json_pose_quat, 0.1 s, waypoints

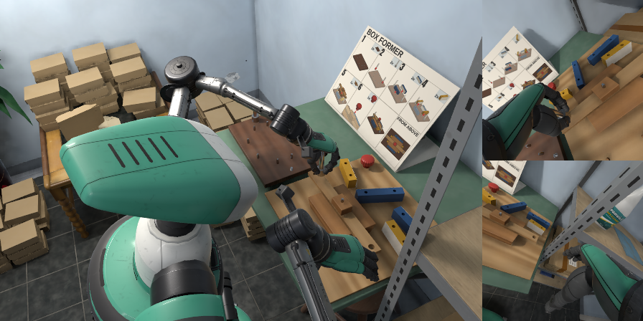R 381 -104 1005, 0 0 -100, 100 0 0, 96, tips 15 -12 123, 21 106 124, 4 106 125, -13 107 122, -28 104 102. L 478 245 913, -1 -1 -100, -100 -7 1, 12, tips 15 -35 123, 23 -56 124, 7 -67 126, -11 -43 56, -22 -42 51. Base. Camera 165 -477 1743, 9 70 -71, 98 -20 -8
{"right": {"position": [0.381, -0.104, 1.005], "rotation": [0.000, -0.707, -0.707, 0.001], "gripper": 0.096, "thumb": [0.015, -0.012, 0.123], "index": [0.021, 0.106, 0.124], "middle": [0.004, 0.106, 0.125], "ring": [-0.013, 0.107, 0.122], "little": [-0.028, 0.104, 0.102]}, "left": {"position": [0.478, 0.245, 0.913], "rotation": [0.008, 0.731, -0.682, 0.002], "gripper": 0.012, "thumb": [0.015, -0.035, 0.123], "index": [0.023, -0.056, 0.124], "middle": [0.007, -0.067, 0.126], "ring": [-0.011, -0.043, 0.056], "little": [-0.022, -0.042, 0.051]}, "base": [0.000, 0.000, 0.000]}

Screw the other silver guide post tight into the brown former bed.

{"right": {"position": [0.382, -0.104, 1.006]}, "left": {"position": [0.445, 0.321, 0.908], "rotation": [-0.001, 0.923, -0.386, 0.000], "gripper": 0.000, "thumb": [0.014, -0.051, 0.117], "index": [0.023, -0.054, 0.122], "middle": [0.006, -0.049, 0.118], "ring": [-0.010, -0.042, 0.056], "little": [-0.021, -0.041, 0.051]}, "base": [0.000, 0.001, -0.001]}
